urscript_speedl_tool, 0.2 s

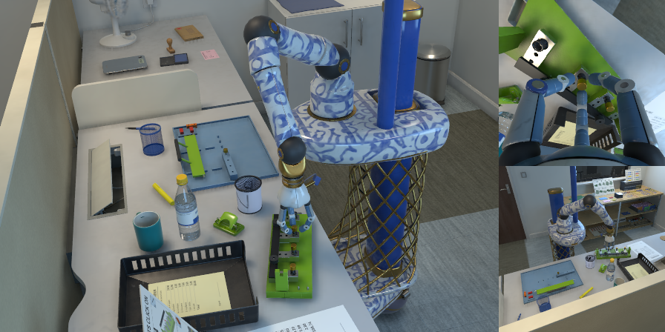R 64 1027 1274, 1 100 -2, 18 -2 -98, 25, tips 0 -21 147, 18 10 146, -18 10 147. Base. Camera 1106, -3 54 84, 100 6 0

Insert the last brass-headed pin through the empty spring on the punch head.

speedl(in_tool([0.000, 0.000, 0.000, 0.00, 0.00, 0.00]), a=5)
rq_move(204)
set_thumb([0.000, 0.000, 0.000])
set_index([0.000, 0.000, 0.000])
set_middle([0.000, 0.000, 0.000])
set_base([0.000, 0.000, 0.00])
